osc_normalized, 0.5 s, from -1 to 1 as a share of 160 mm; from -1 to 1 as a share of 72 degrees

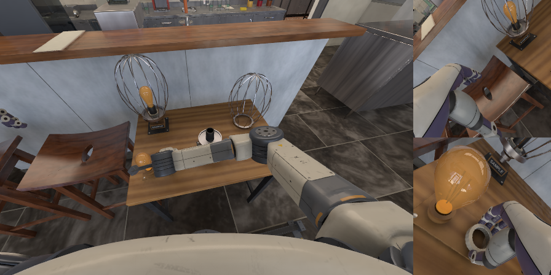R 431 167 24, 0 0 -100, 96 27 0, 48, tips 15 15 124, 21 77 125, 4 78 126, -13 72 121, -27 74 109. L 338 495 336, 0 0 -100, -100 0 0, 96, tips 15 12 123, 21 -106 124, 4 -106 125, -13 -107 122, -28 -104 102. Base. Head -1 51. Camera 126 -2 600, 63 -1 -78, -2 -100 0

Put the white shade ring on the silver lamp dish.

[0.132, -0.264, 0.451, 0.002, -0.001, 0.039, 0.32, 0.001, 0.012, -0.002, 0.001, -0.013, 0.000, -0.001, -0.011, -0.001, 0.000, -0.009, 0.000, 0.000, -0.010, 0.000, 0.000, 0.000, 0.000, 0.000, 0.000, 0.000, -1.00, 0.000, 0.000, 0.000, 0.000, 0.000, 0.000, 0.000, 0.000, 0.000, 0.000, 0.000, 0.000, 0.000, 0.000, 0.000, 0.000, 0.000, 0.000, 0.000, 0.000]
